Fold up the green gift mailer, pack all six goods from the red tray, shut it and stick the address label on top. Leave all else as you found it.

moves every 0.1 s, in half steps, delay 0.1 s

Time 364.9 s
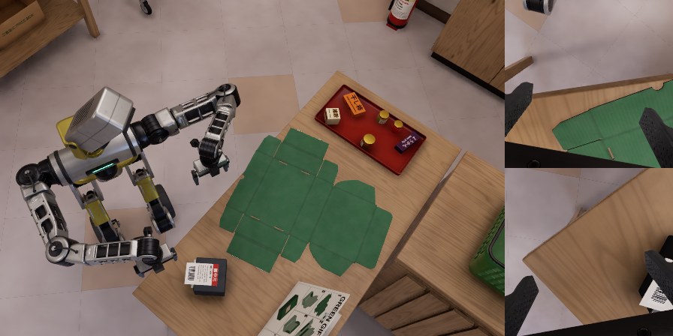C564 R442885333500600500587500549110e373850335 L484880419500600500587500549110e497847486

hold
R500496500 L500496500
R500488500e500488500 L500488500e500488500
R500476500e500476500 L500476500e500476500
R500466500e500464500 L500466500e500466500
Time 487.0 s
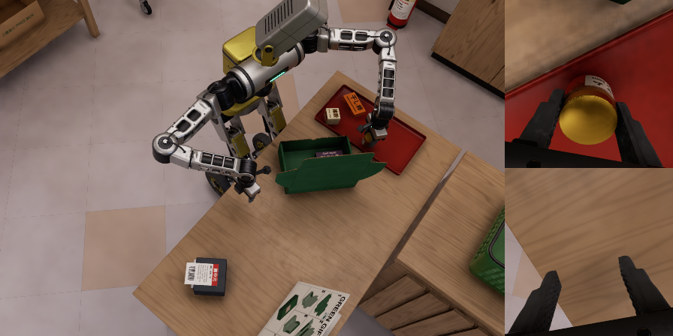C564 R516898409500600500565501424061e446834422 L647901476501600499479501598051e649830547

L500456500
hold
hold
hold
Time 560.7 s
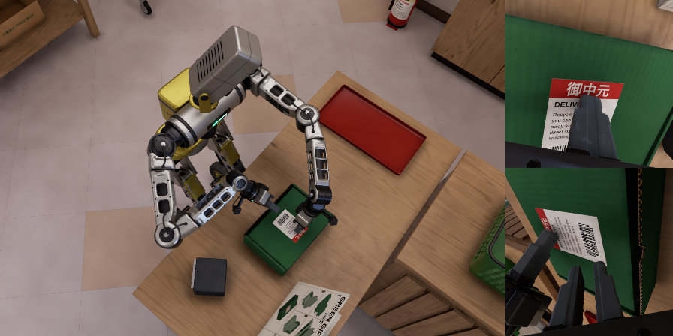C564 R543880386568571481445567550012e453857352 L565891370477594474438465430000e569834456

R430460452500500500509 L463498533511500489500
R433478436 L471522524
R432490430500500500523 L485534512504500499500
R435494431 L495526504
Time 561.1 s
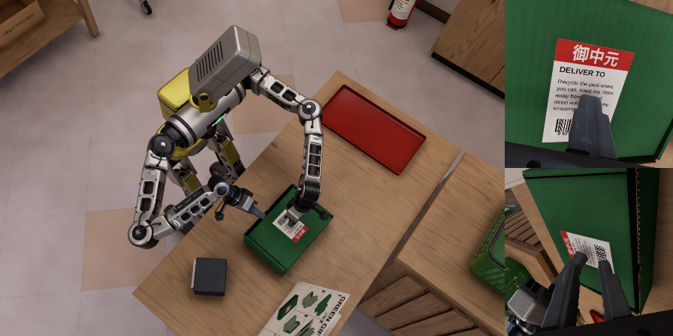C564 R529872376568571481445567550036e434851351 L558892376482596479436473428000e571829459

R435494431500500500519 L497508503
R436498428 L494486507
R439498431 L485466512
R460496457 L472464522
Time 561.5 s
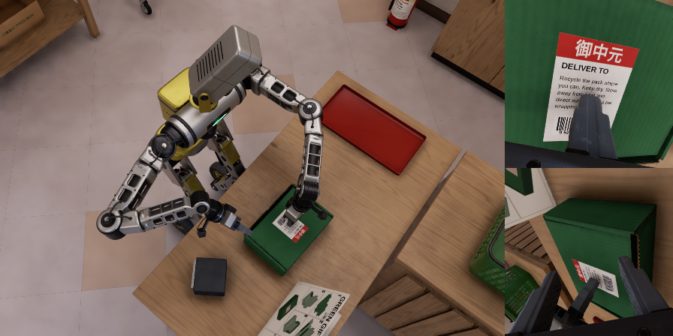C564 R515871360568571481445567550060e409845357 L557891377482596480436473428000e572829459

L463484531
L471510524
R502502499 L487528511
L495532504
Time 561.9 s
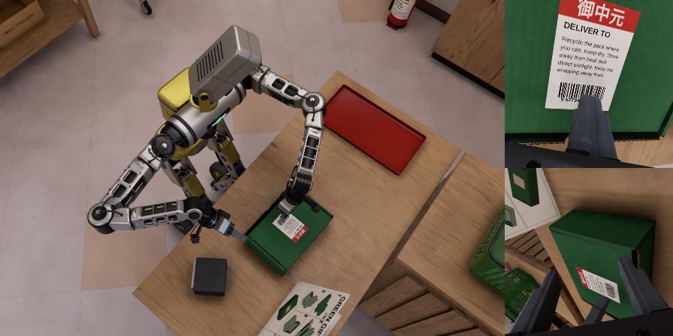C564 R511871357568571481445567550060e403841361 L551889382482596479436473428000e574825463

L499526503
L500514500
L500504500
R500500500 L502486499
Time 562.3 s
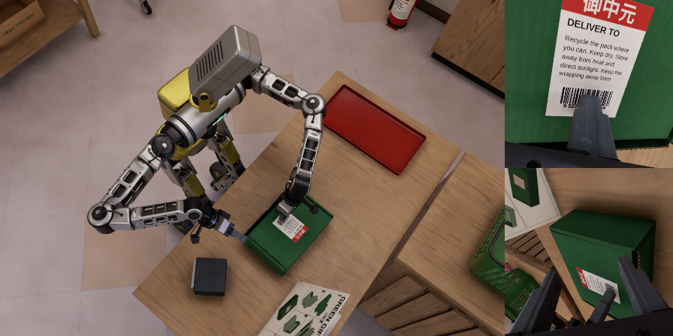C564 R511871357568571481445567550060e403841360 L551893382482596479436473428000e574828463

L502464499500500500514
L508434505500500500513
L517420515500500500525
L534428534e516458541
